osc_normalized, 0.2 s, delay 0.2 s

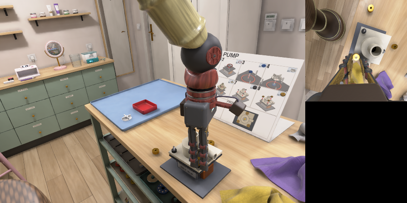R 537 -125 100, 0 0 -100, 94 34 0, 23. Camera 209 -385 466, 54 73 -42, 77 -63 -11

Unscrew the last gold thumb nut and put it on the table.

[-0.025, -0.003, 0.001, 0.002, 0.008, -0.677, 0.42]
